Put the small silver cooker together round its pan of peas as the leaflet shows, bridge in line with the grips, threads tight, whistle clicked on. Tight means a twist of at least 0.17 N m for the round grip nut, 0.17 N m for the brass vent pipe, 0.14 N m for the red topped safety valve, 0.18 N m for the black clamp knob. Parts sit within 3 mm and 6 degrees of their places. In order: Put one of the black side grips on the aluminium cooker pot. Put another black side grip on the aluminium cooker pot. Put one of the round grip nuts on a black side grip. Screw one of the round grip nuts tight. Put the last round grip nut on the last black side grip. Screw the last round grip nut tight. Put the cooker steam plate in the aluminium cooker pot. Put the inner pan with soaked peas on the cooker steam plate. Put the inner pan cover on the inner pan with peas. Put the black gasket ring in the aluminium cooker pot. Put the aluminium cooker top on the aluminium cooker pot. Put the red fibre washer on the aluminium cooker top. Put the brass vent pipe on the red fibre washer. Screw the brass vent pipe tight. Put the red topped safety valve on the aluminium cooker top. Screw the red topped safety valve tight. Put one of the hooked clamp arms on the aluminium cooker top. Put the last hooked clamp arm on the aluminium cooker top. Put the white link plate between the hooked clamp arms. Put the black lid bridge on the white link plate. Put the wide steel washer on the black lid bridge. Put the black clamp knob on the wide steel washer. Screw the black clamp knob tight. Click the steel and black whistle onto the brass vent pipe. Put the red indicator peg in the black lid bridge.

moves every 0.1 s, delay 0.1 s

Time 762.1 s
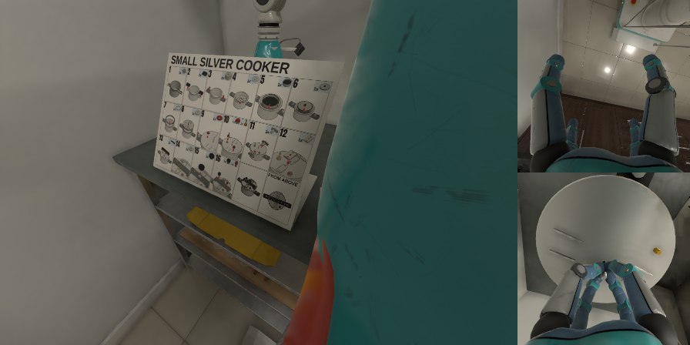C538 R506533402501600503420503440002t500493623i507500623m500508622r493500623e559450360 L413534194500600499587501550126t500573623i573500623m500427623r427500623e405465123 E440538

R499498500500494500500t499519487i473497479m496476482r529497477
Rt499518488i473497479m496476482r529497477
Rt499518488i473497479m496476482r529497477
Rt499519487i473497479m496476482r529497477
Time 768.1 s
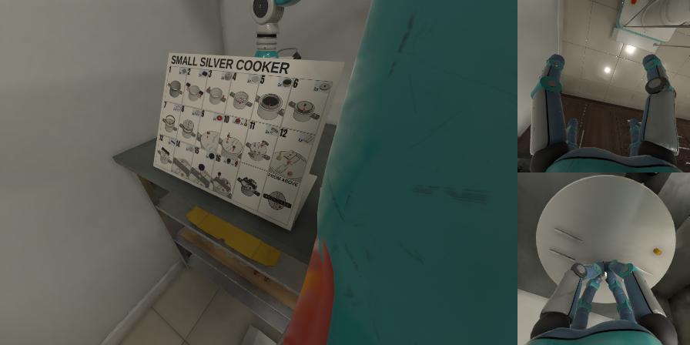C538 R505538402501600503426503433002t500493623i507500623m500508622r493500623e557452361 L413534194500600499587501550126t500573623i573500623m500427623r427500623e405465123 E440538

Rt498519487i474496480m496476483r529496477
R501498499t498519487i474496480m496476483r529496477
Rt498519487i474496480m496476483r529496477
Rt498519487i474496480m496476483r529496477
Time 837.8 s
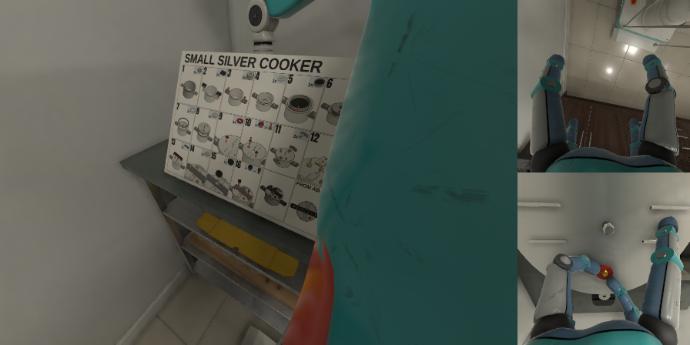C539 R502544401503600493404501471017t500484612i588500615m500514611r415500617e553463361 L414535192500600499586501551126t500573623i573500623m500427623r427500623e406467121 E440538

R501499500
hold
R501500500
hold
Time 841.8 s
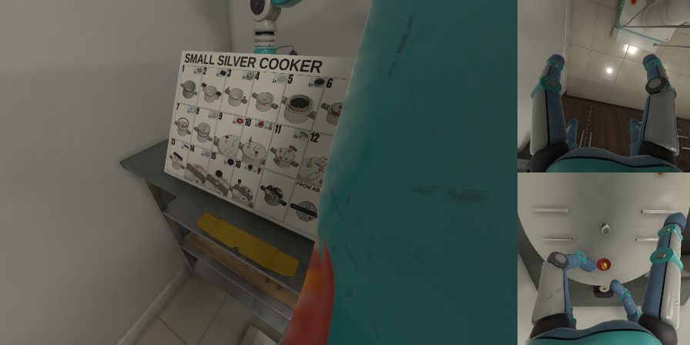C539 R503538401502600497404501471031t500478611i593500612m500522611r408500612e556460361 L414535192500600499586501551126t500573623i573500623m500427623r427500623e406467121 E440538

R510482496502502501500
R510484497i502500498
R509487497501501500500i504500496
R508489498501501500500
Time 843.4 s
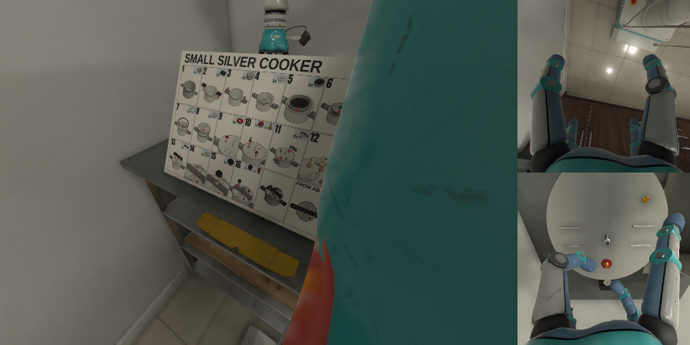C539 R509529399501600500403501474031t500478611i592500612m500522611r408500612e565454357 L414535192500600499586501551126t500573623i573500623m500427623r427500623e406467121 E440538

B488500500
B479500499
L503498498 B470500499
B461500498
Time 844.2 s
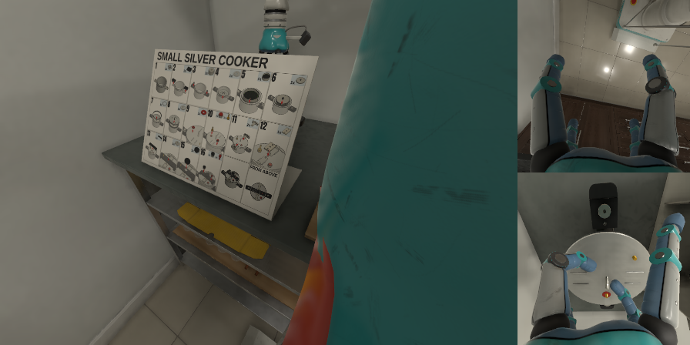C538 R514527397501600500403501475031t500478611i592500612m500522611r408500612e567453356 L417534190500600499587501550126t500573623i573500623m500427623r427500623e407466121 E440538

B433500497
B432500497
B431500497
B432500497
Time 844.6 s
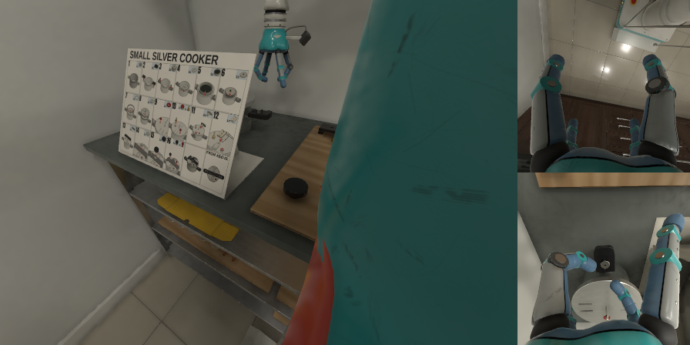C537 R512527397501600500404501473031t500478611i592500612m500522611r408500612e565452358 L418533189500600499586501551126t500573623i573500623m500427623r427500623e408465120 E440538

B433500497
B437500497
B443500497
B449500496
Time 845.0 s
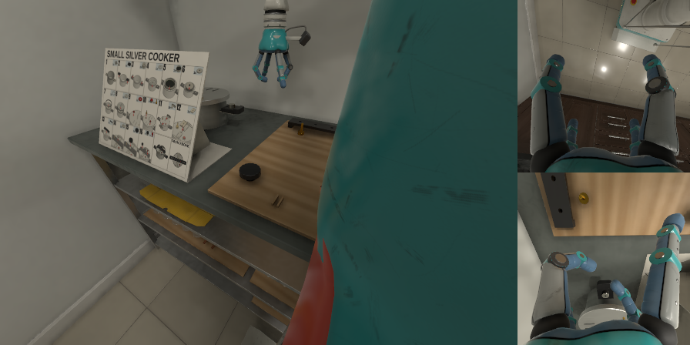C537 R512525400501600500403501475031t500478611i592500612m500522611r408500612e564450360 L415531193499600499586501550126t500573623i573500623m500427623r427500623e404463125 E440538

B456500496
B464500497
B473500497
B482500497
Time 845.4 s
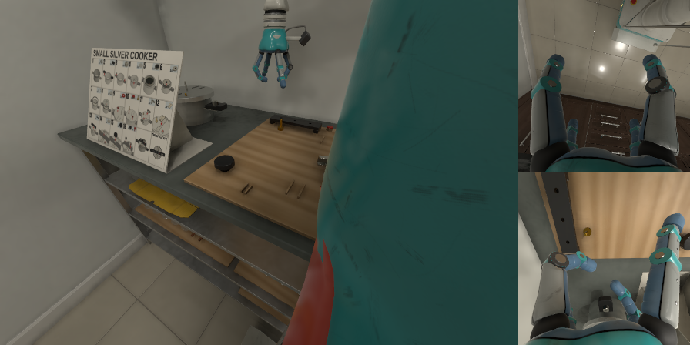C538 R512523398501600500403501475031t500478611i592500612m500522611r408500612e566449357 L416530191499600499586501550126t500573623i573500623m500427623r427500623e407462122 E440538

B491500498
hold
R499499500
hold
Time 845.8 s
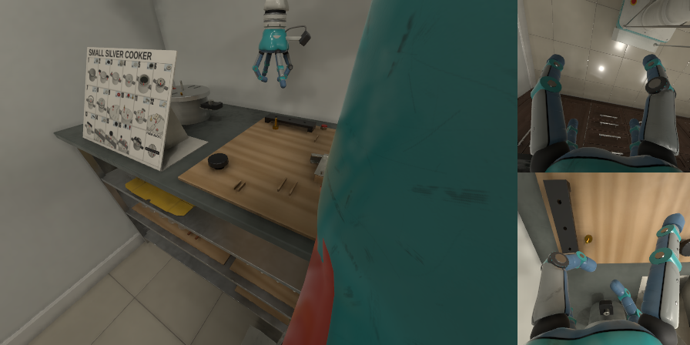C537 R510526399501600500403501474031t500478611i592500612m500522611r408500612e566452357 L415533191500600499586501551126t500573623i573500623m500427623r427500623e408465121 E440538

hold
hold
hold
hold
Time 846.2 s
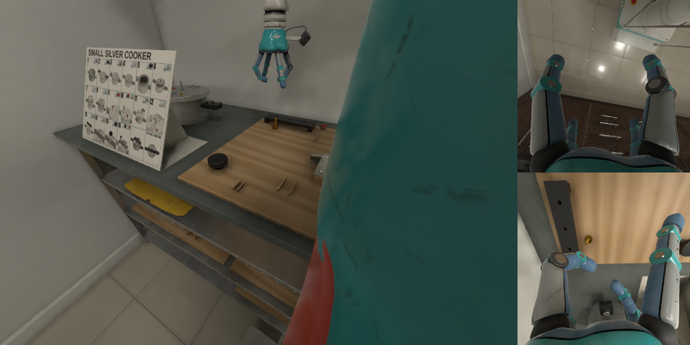C538 R510522398501600500403501474031t500478611i592500612m500522611r408500612e566448357 L415529191500600499586501551126t500573623i573500623m500427623r427500623e407461121 E440538

hold
Ri503500497r497500497
Rt500496503i501500499m500504504r499500499
Rt500483511i495500504m500518512r505500504
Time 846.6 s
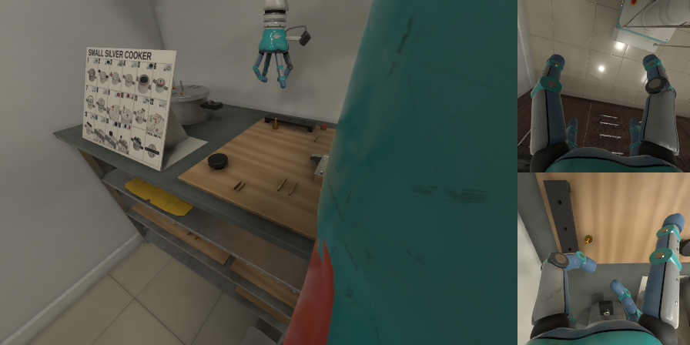C537 R510526398501600500403501474031t500478612i592500612m500522611r408500612e566452357 L415533191500600499586501551126t500573623i573500623m500427623r427500623e408465121 E440538

Rt500465514i487500508m500536514r513500508
Rt500459509i483500509m500543508r517500509
Rt500467501i486500507r514500507
Rt500480497m500520497
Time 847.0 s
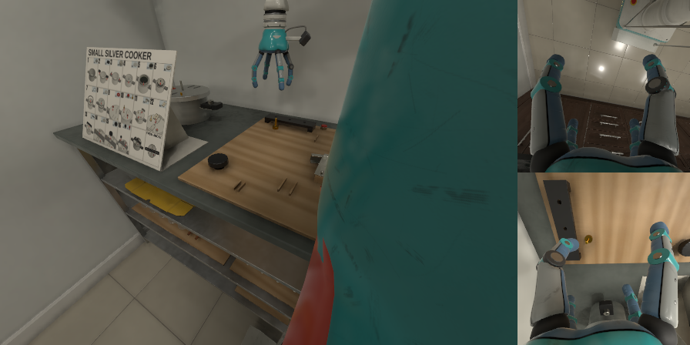C537 R510526398501600500403501474106t500441626i578500621m500559626r422500621e566452357 L415533191500600499586501551126t500573623i573500623m500427623r427500623e408465121 E440538

Rt500491498
hold
R501499500t500502500i497500500m500498500r503500500
R502503502t500513500i488500500m500489500r512500500
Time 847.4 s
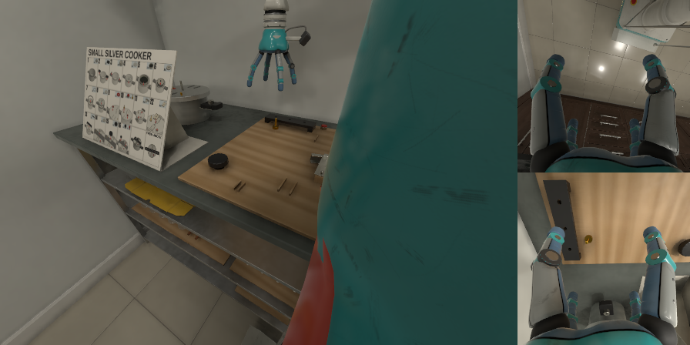C537 R510526398501600500403501474126t500427623i573500623m500572623r427500623e566452357 L415533191500600499586501551126t500573623i573500623m500427623r427500623e408465120 E440538

R504509504t500512500i488500500m500488500r512500500
R506517507t500510500i489500500m500489500r511500500
R507522511500499500500t500506500i489500500m500489500r511500500
R507525512t500505500i489500500m500489500r511500500
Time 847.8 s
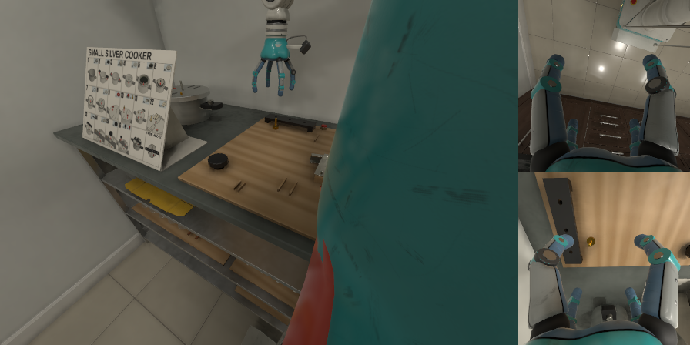C537 R511532401501600499404501474106t500440624i560500623m500559623r440500623e565453358 L415533191500600499586501551126t500573623i573500623m500427623r427500623e408465121 E440538

R507525512t500505500i489500500m500489500r511500500
R506525511t500506500i489500500m500489500r511500500
R505524509t500507500i489500500m500489500r511500500
R504525507500499500500t500508500i489500500m500488500r512500500
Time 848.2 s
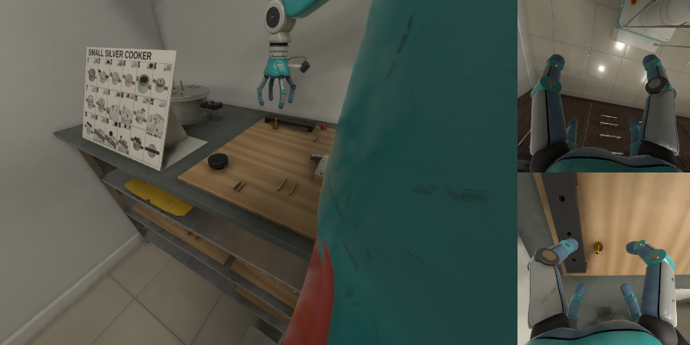C537 R514544406501600499404501473086t500447624i547500623m500546624r453500623e561459360 L415533191500600499586501551126t500573623i573500623m500427623r427500623e408465120 E440538

R504526506t500508500i488500500m500488500r512500500
R503523504t500508500i488500500m500488500r512500500
R502517502t500509500i487500500m500487500r513500500
R500509500t500512500i492500500m500494500r508500500
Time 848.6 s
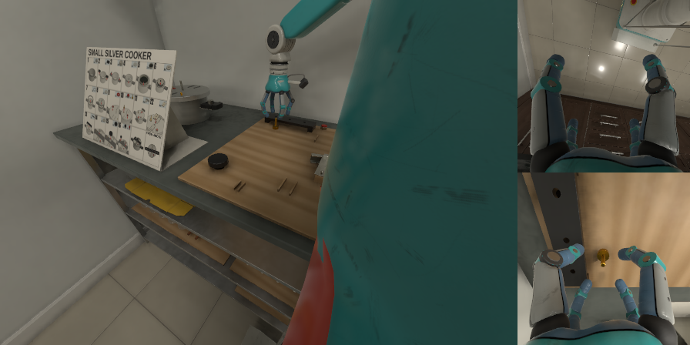C537 R515555408501600499404501472063t500457624i534500624m500533624r466500624e558465361 L415533191500600499586501551126t500573623i573500623m500427623r427500623e408465120 E440538

Rt500512499i494500499m500494499r506500499
Rt500513499i496500499r504500499
Rt500503498i494500498m500493498r506500498
R501498500t500502500i498500500m500498500r502500500
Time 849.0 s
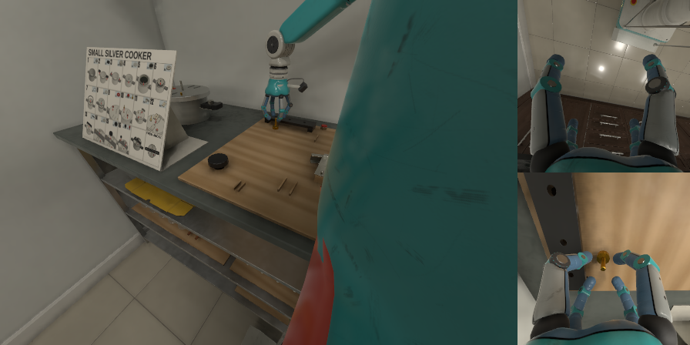C537 R515557408501600499404501472042t500471623i526500623m500526623r474500623e557467361 L415533191500600499586501551126t500573623i573500623m500427623r427500623e408465120 E440538

Rt500501500i499500500m500499500
Rt500500501i501500501m500501501
Rt500502500
Rt500503499i495500498m500495498r505500498
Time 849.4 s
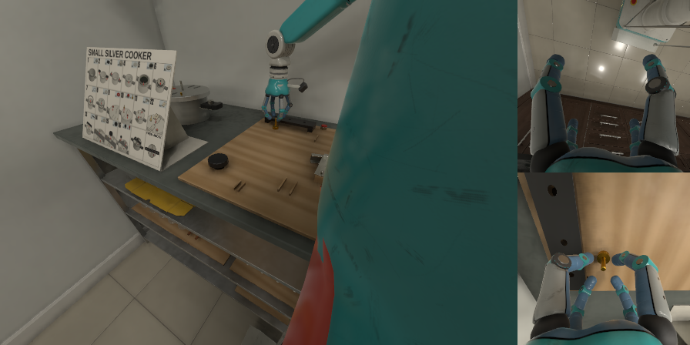C537 R515557409501600499404501472040t500472623i525500623m500524623r475500623e557467361 L415533191500600499586501551126t500573623i573500623m500427623r427500623e408465120 E440538

Rt500502500i500500501m500501500r500500501
Ri497500499m500498499r502500499
Rt500504499i494500498m500494498r506500498
R500500500t500504500i499500500m500500501r501500500
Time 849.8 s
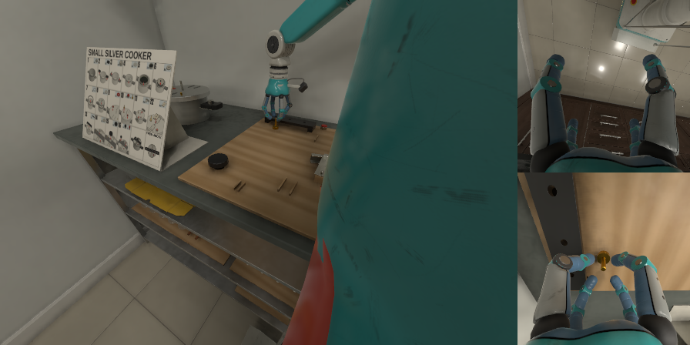C537 R515557409501600499404501472036t500474623i523500623m500523622r477500622e557467361 L415533191500600499586501551126t500573623i573500623m500427623r427500623e408465120 E440538

R500503500t500503499i497500499m500498499r503500499
R500505500t500499501i503500502m500503502r497500502
R500505500t500500501m500502501
R500504500
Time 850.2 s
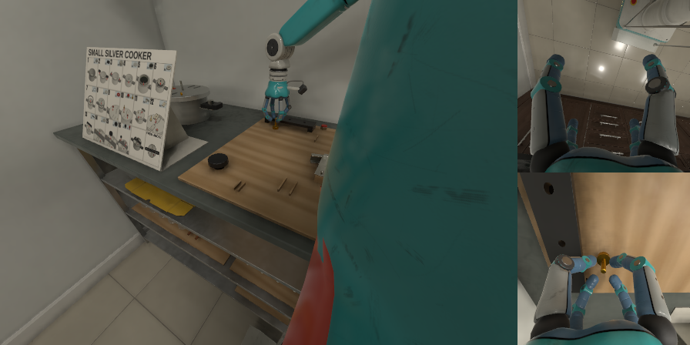C537 R515559409501600499404501472031t500477623i521500622m500521622r479500622e556468361 L415533191500600499586501551126t500573623i573500623m500427623r427500623e408465120 E440538

R501504501
R501505501
R501505500
R501504501
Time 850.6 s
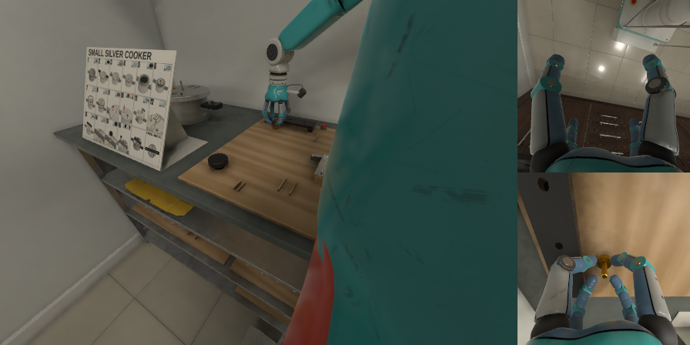C537 R515562409501600499404501472032t500477623i522500623m500522623r478500623e555470362 L415533191500600499586501551126t500573623i573500623m500427623r427500623e408465121 E440538

R501504501
R500504500
R500504500e495501501
R500504500
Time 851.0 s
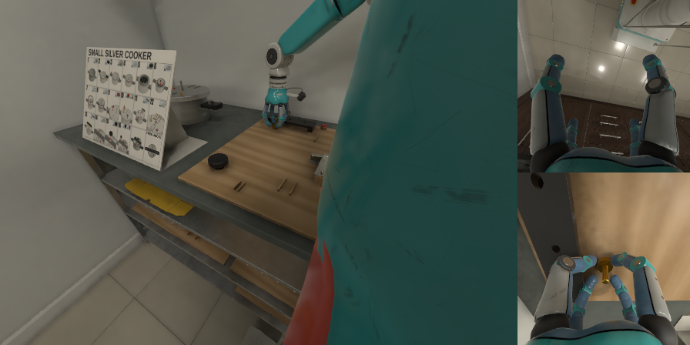C537 R515564409501600499404501472032t500477623i522500623m500522623r478500623e554472362 L415533191500600499586501551126t500573623i573500623m500427623r427500623e408465120 E440538

R500503500
R501502500
R501501500
hold
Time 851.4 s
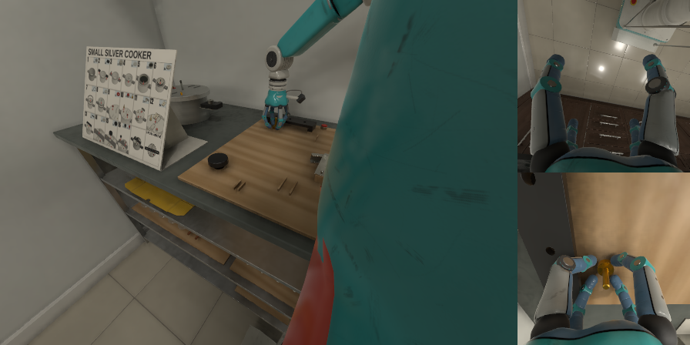C537 R515566410501600499404501472032t500477623i522500623m500522623r478500623e553472362 L415532191500600499586501551126t500573623i573500623m500427623r427500623e408464120 E440538

hold
hold
hold
hold
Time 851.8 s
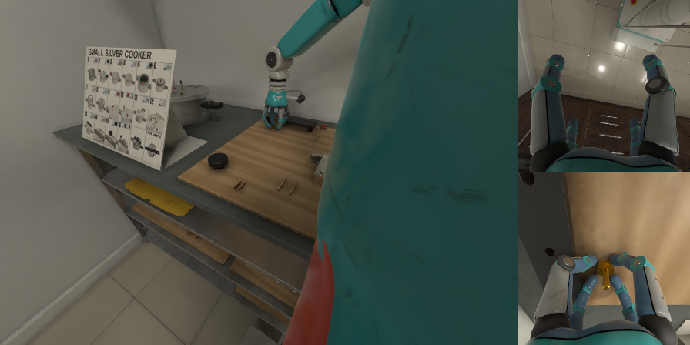C537 R515566410501600499404501472032t500477623i522500623m500522623r478500623e553473362 L415532191500600499586501551126t500573623i573500623m500427623r427500623e408464120 E440538

hold
hold
R499499498i501500499r499500500
hold
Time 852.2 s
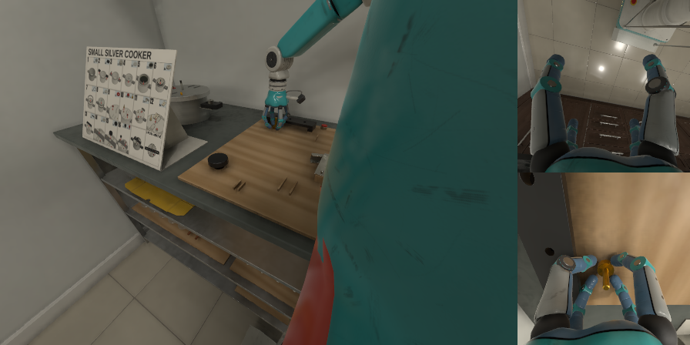C537 R515566409501600499404501472032t500477623i522500623m500522623r478500623e553473362 L415532191500600499586501551126t500573623i573500623m500427623r427500623e408464120 E440538

R499499499
hold
Ri500500501
hold
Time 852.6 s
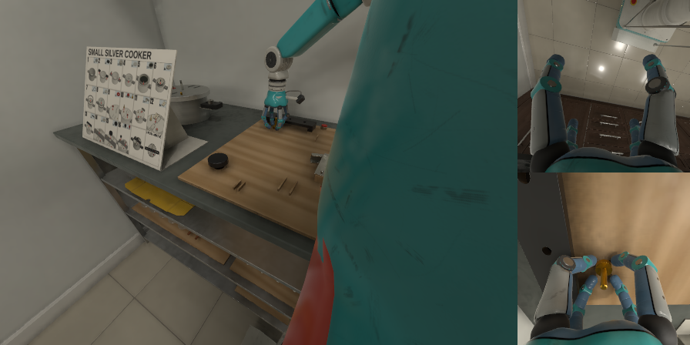C537 R515566409501600499404501472032t500477623i523500623m500522623r477500623e553472362 L415532191500600499586501551126t500573623i573500623m500427623r427500623e408464121 E440538

hold
Rt500506500i495500500m500495500r505500500
hold
Rt500506500i494500500m500495500
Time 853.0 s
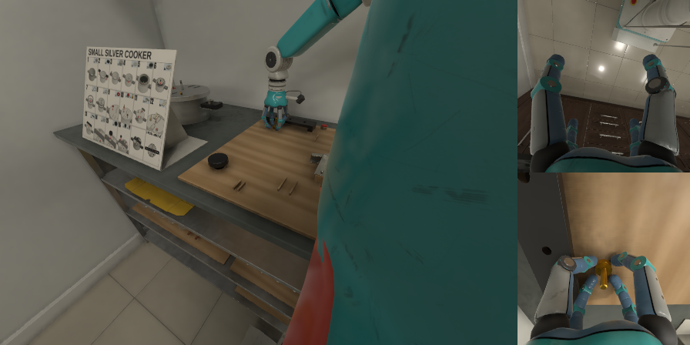C537 R515566409501600499404501472028t500480624i522500623m500521623r479500623e553472362 L415532191500600499586501551126t500573623i573500623m500427623r427500623e408464121 E440538

Rt500506500i494500500m500495500r505500500
Rt500500499i499500500m500495500r505500500
Rt500500499m500499500r505500500
Rr506500500
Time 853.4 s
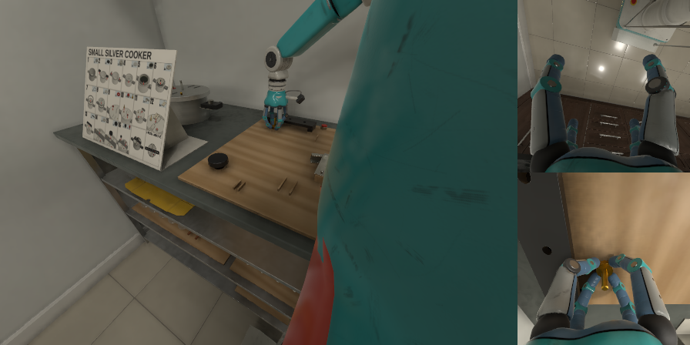C537 R515566409501600499404501472022t500482624i519500624m500517624r484500624e553472362 L415532191500600499586501551126t500573623i573500623m500427623r427500623e408464121 E440538

Rt500506498i493500497m500495498r504500498
Rt500510496i487500494m500489495r508500495
Rt500512495i482500492m500485493r512500493
R501499499
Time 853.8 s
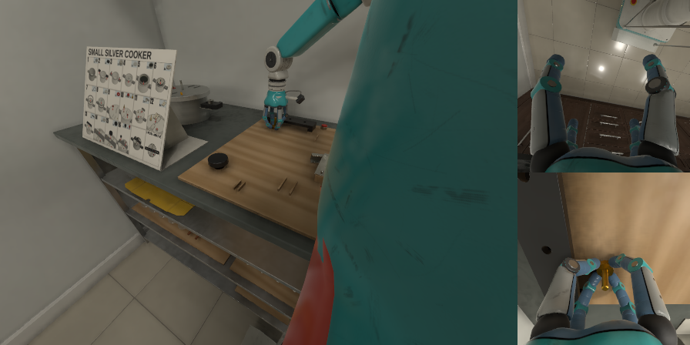C537 R514566409501600499404501472019t500484623i519500623m500516623r486500623e553472362 L415532191500600499586501551126t500573623i573500623m500427623r427500623e408464120 E440538

Ri484500493
hold
Rm501487493
hold
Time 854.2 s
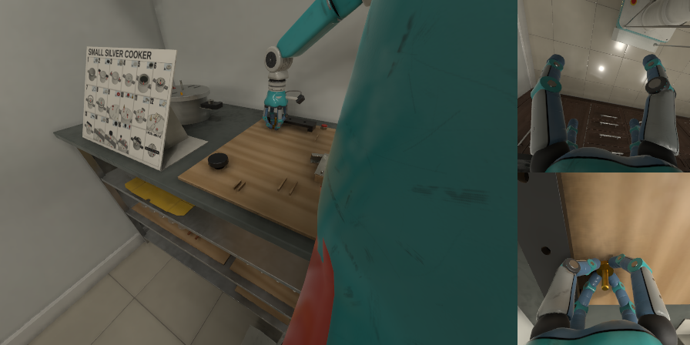C537 R515566409501600499404501472018t500484623i518500623m500515623r486500622e553472362 L415532191500600499586501551126t500573623i573500623m500427623r427500623e408464120 E440538

hold
R501496500
R501493500m501487494
R500490500m501487494
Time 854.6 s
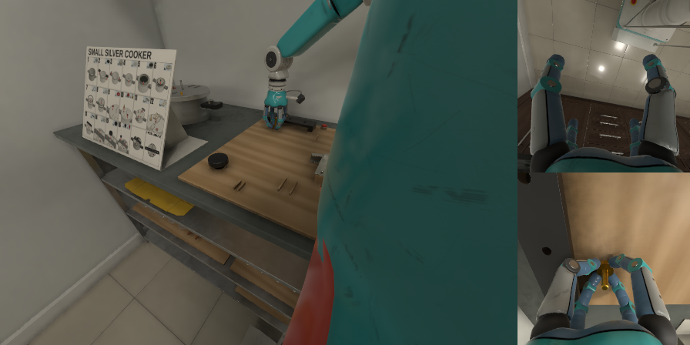C537 R515565409502600499404501472018t500484623i519500623m500515623r487500622e553472362 L415532191500600499586501551126t500573623i573500623m500427623r427500623e408464120 E440538

R500488499m501487494
R500487498i484499493m502487494r510499495
R500487498i484499493m502487494r510499495
R500490499i484499493m502487494r510499495
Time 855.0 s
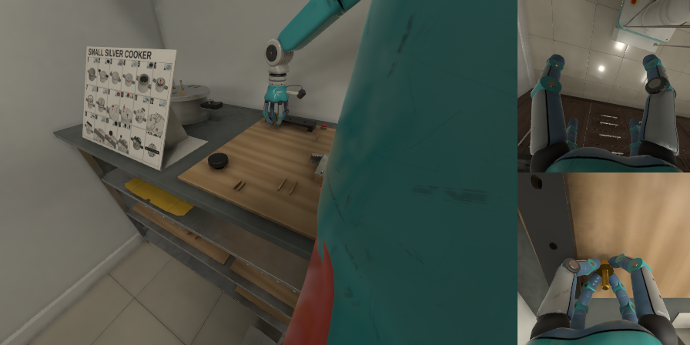C537 R515561408502600499404501472018t500484623i519500623m500515623r487500622e554470362 L415532191500600499586501551126t500573623i573500623m500427623r427500623e408464120 E440538

Ri484499493m502487494r510499495
Ri484499493m502487494r510499495
Ri484499493m502487494r510499495
Ri484499493m502487494r510499495
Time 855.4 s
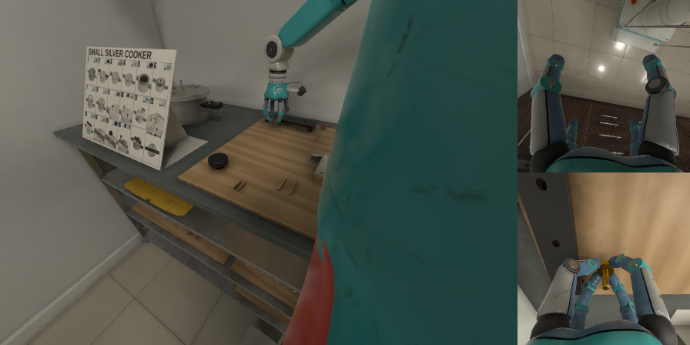C537 R515560408501600499404501472018t500484623i519500624m500515623r487500622e555468362 L415532191500600499586501551126t500573623i573500623m500427623r427500623e408464120 E440538

R500496499500499501500i484499493m502487494r510499495
R500493498500498501500i484499493m503487494r510499495
R500490498500497500500i484499493m503487494r510499495
R499487497500496500500i484499492m503487493r510499495
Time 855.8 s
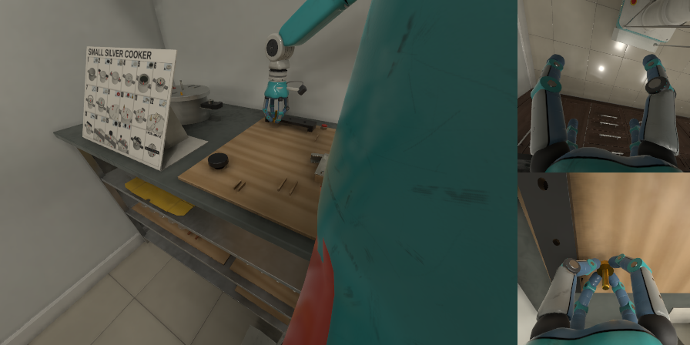C537 R514558408501600499405500470018t500484623i519500624m500515623r487500622e556468361 L415532191500600499586501551126t500573623i573500623m500427623r427500623e408464120 E440538

R499486497500495500500i484499492m503487493r510499495
R498485496501493500500i484499492m503487493r510499495
R497484496501490500500i484499492m503487494r510499495
R497484497500487500500t501510496i484499492m503487494r510499495
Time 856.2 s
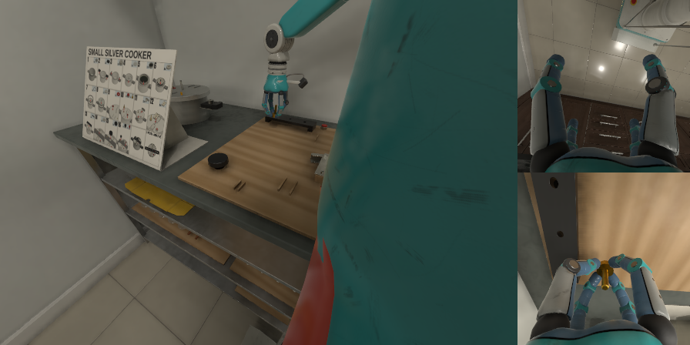C537 R513553407501600500408501461018t500484623i519500624m500515623r487500622e558464361 L415532191500600499586501551126t500573623i573500623m500427623r427500623e408464120 E440538

R497485497499485500500t501510496i484499492m503488494r509499495
R497486497500484500500i484499492m503487493r509499495
R498486497500483500500t501510495i484499492m503487493r509499495
R498486497500483500500t501510495i484499492m503488494r509499495
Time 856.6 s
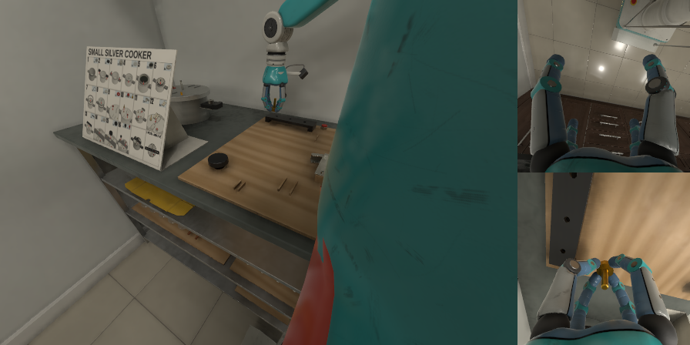C537 R512547405501600500419501441018t500484624i518500623m500515623r486500622e559462360 L415532191500600499586501551126t500573623i573500623m500427623r427500623e408464120 E440538

R497486496500484500500t501510495i484499492m503488494r509499496
R497486496500484500500t501510495i484499492m503488494r509499496
R498486496500483500500t501510495i484499492m503488494r509499496
R498487497500483500500t501510495i484499492m503488494r509499496
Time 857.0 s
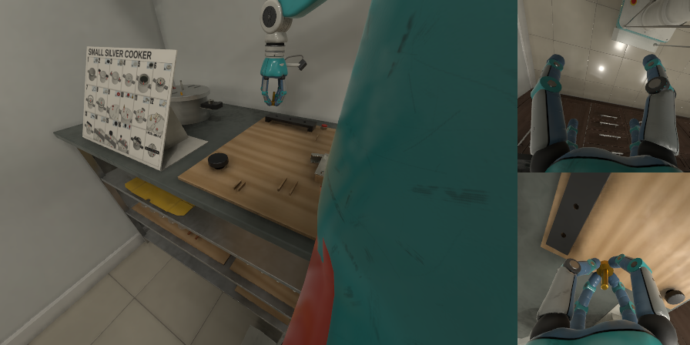C537 R511542404501600500436501423018t500484624i518500623m500515623r486500622e561459360 L415532191500600499586501551126t500573623i573500623m500427623r427500623e408464120 E440538

R498487497500483500500t501510495i484499492m503488494r509499496
R498487497500484500500t501510495i484499492m504488494r509499496
R498486497500484500500t501510495i484499492m504488494r509499496
R498486497500483500500t501510495i484499492m504488494r509499496e501492499
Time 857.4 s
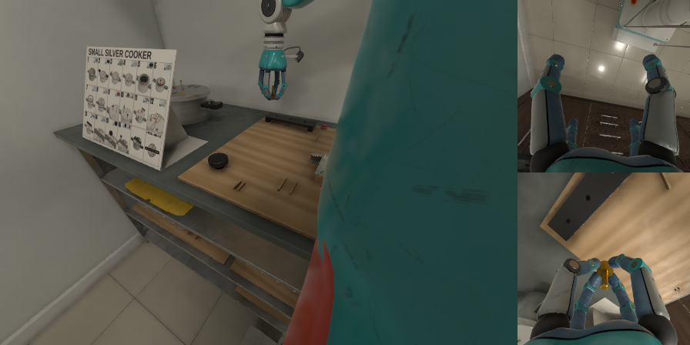C537 R510537402501600501458501409018t500484624i518500623m500515623r486500622e562458359 L415532191500600499586501551126t500573623i573500623m500427623r427500623e408464120 E440538

R498486496500483500500t501510495i484499492m504488494r509499496
R498487496500484500500t501510495i484499492m504488494r509499496
R498487497500484500500t501510495i484499492m504488494r509499496
R498486498500483500500t501510495i484499492m504488494r508499496
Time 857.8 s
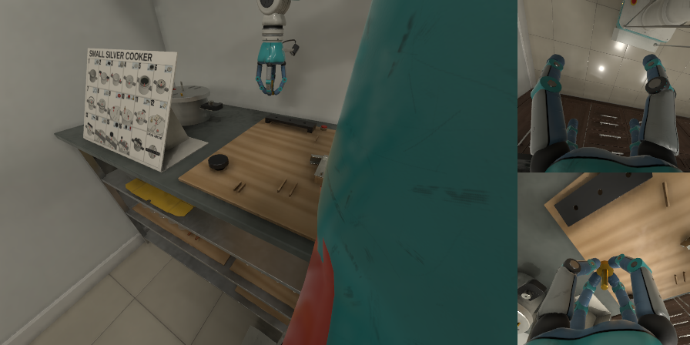C537 R509533401501600501482501402018t500484623i518500623m500515623r486500622e563456359 L415534191500600499586501551126t500573623i573500623m500427623r427500623e408465121 E440538

R498486497500483500500t501510495i484499492m504488494r508499496
R498487497500484500500t501510495i484499492m504488494r508499496
R498489498500486500500t501510495i484499492m504488494r508498496
R498491498500488500500t501510495i484499492m504488494r508498496
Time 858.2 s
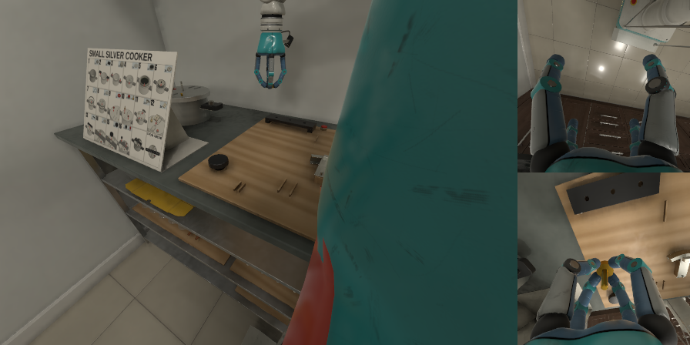C537 R508528400501600501506501400018t500484623i518500623m500515623r486500622e564454358 L415533191500600499586501551126t500573623i573500623m500427623r427500623e408465121 E440538

R499492498500491500500t501510495i484498492m504488495r508498496
R499494498500494500500t501510495i484498492m504488495r508498496
R500496499t501510495i484498492m504488494r508498496
R500497499500499500500t501510495i484498492m504488494r508498496
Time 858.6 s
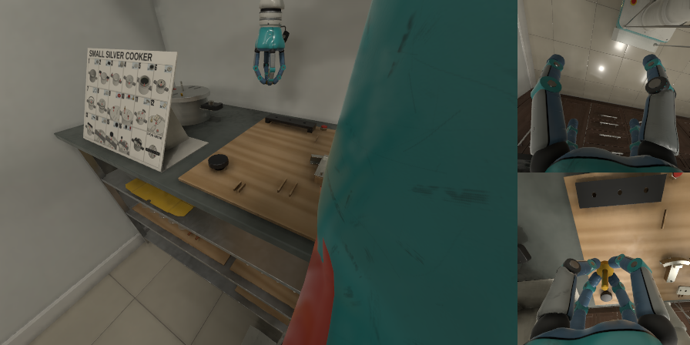C537 R507525399501600501519501402018t500484623i518500623m500516623r486500622e564454358 L415533191500600499586501551126t500573623i573500623m500427623r427500623e408465121 E440538

Rt501510495i484498492m504488494r508498496
Rt501510495i484498492m504488494r508498496
Rt501510495i484498492m504488494r508498496
Rt501510495i484498492m504488494r508498496 B505500499
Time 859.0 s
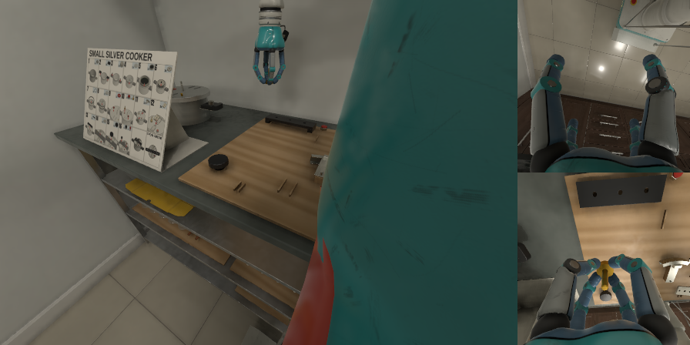C537 R507525399501600501519501402018t500484623i518500623m500515623r486500622e564454358 L415533191500600499586501551126t500573623i573500623m500427623r427500623e408465121 E440538

Rt501510495i484498492m504488494r508498496 B513500499
Rt501510495i484498492m505488494r507498496 B522500499
R498500501t501510495i484498492m505488494r507498497 L498500501 B531500499
Rt501510495i484498492m505488494r507498497 B540500499
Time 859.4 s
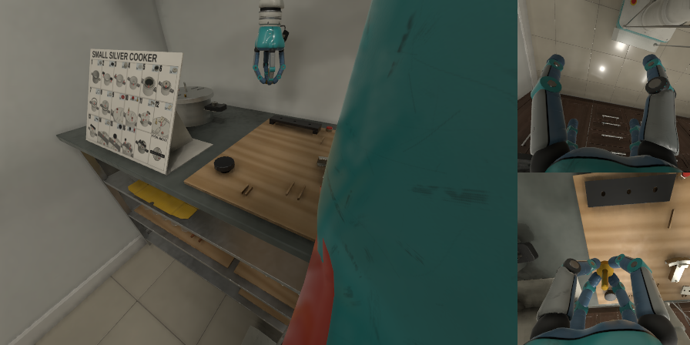C538 R502528403500600501518501402018t500484623i518500623m500515623r486500622e560457361 L409536195499600499586501550126t500573623i573500623m500427623r427500623e402468124 E440538

Rt501510495i484498492m505488494r507498497 B548500499
Rt501510495i484498492m505488494r508498497 B554500498
Rt501510495i484498492m505488494r508498496 B560500498
Rt501510495i484498492m505488494r508498496 B565500499
